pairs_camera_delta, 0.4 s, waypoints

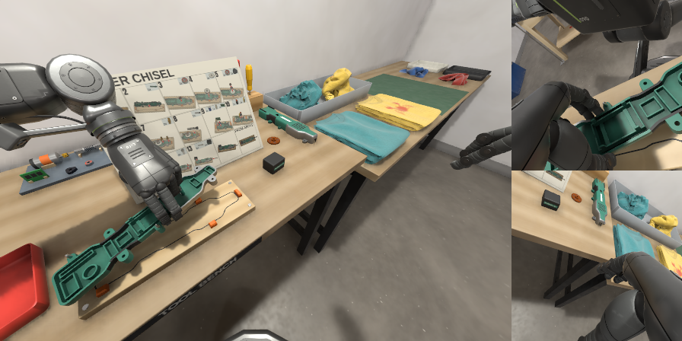R 335 26 226, 0 73 68, -26 -66 70, 96, tips 15 -12 123, 21 106 124, 4 106 125, -13 107 122, -28 104 102. L -184 73 339, 0 73 69, -77 -44 46, 48, tips 15 -14 124, 24 -77 126, 6 -77 125, -10 -43 56, -22 -42 51. Base. Head 0 32. Camera 378, 0 -73 -69

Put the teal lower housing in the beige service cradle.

R: position x=+0 y=+0 z=+0 | L: position x=+16 y=+17 z=+24 rotation rx=-0.1 ry=+8.1 rz=+7.7 grip=-15 thumb thumb_x=+2 thumb_y=-23 thumb_z=-4 index index_x=-1 index_y=+15 index_z=-3 middle middle_x=+0 middle_y=+9 middle_z=-2 ring ring_x=+0 ring_y=+1 ring_z=+0 little little_x=+0 little_y=+0 little_z=+0 | base forward=+0 left=+0 turn_left=+0.0
